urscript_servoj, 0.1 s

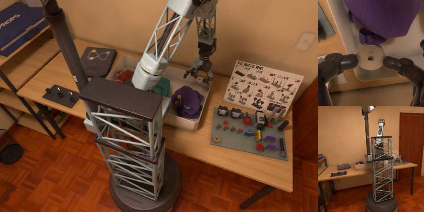R joints 42 24 19 131 -17 28 -85, 490 -214 214, 0 -1 -100, 26 97 -1, 41, tips 0 -34 158, 30 95 176, 0 31 161, -30 95 176. Torso joints 580. Base. Camera -507 -310 1181, 57 22 -79, 36 -93 0
servoj([0.7409, 0.4161, 0.3239, 2.2783, -0.3019, 0.4808, -1.4804])
rq_move(186)
set_thumb([0.000, -0.034, 0.158])
set_index([0.030, 0.095, 0.176])
set_middle([0.000, 0.031, 0.161])
set_ring([-0.030, 0.095, 0.176])
set_torso([0.580])
set_base([0.000, 0.000, 0.0000])

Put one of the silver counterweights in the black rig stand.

servoj([0.6168, 0.4027, 0.3084, 2.3052, -0.2784, 0.4630, -1.3077])
rq_move(211)
set_thumb([0.000, -0.025, 0.155])
set_middle([0.000, 0.016, 0.154])
set_ring([-0.030, 0.094, 0.177])
set_base([0.000, 0.000, 0.0001])
